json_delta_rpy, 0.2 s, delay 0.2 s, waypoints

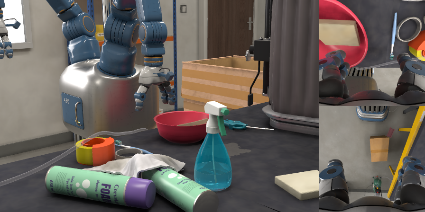R 447 8 302, 0 0 -100, 0 100 0, 115, tips 0 -72 116, 15 70 117, -15 70 117. L 120 482 146, 0 0 -100, 100 7 0, 102, tips 0 63 117, 15 -61 118, -15 -61 118. Camera 909 1520 429, -60 -77 -22, -79 62 -2

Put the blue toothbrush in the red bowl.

{"right": {"position": {"x": 0.0, "y": -0.2, "z": -0.2}}, "left": {"position": {"x": 71.8, "y": -5.6, "z": -30.0}, "rotation": {"roll": -0.2, "pitch": -0.1, "yaw": -1.3}, "grip": 0.61, "thumb": {"thumb_x": 0.0, "thumb_y": -17.5, "thumb_z": -1.8}, "index": {"index_x": 0.0, "index_y": 17.3, "index_z": -2.5}, "middle": {"middle_x": 0.0, "middle_y": 17.9, "middle_z": -2.6}}}
